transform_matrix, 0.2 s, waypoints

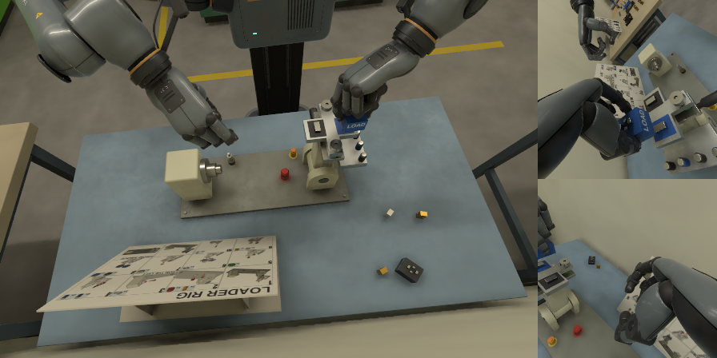R 505 -152 347, -13 35 -93, 94 34 0, 17, tips 17 23 107, 26 69 109, 6 44 75, -13 40 66. L 491 97 327, 25 -1 -97, -20 98 -6, 21, tips 16 -20 124, 26 -70 125, 6 -45 63, -13 -42 57. Base. Camera 792 -75 752, -40 -1 -92, 10 99 -5
right matrix: -0.314 0.941 -0.126 0.505 0.873 0.339 0.352 -0.152 0.374 0.001 -0.928 0.347; gripper: 0.017; thumb: 0.017 0.023 0.107; index: 0.026 0.069 0.109; middle: 0.006 0.044 0.075; ring: -0.013 0.040 0.066
left matrix: -0.948 -0.199 0.249 0.491 -0.209 0.978 -0.013 0.097 -0.241 -0.065 -0.968 0.327; gripper: 0.021; thumb: 0.016 -0.020 0.124; index: 0.026 -0.070 0.125; middle: 0.006 -0.045 0.063; ring: -0.013 -0.042 0.057
base: 0.000 0.000 0.000

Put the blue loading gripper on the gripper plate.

right matrix: -0.314 0.941 -0.125 0.505 0.873 0.338 0.352 -0.152 0.373 0.001 -0.928 0.347; gripper: 0.016; middle: 0.006 0.044 0.074; ring: -0.013 0.040 0.067
left matrix: -0.949 -0.197 0.244 0.477 -0.207 0.978 -0.015 0.096 -0.236 -0.065 -0.970 0.318; gripper: 0.005; thumb: 0.019 -0.041 0.119; index: 0.024 -0.049 0.119; ring: -0.013 -0.041 0.057
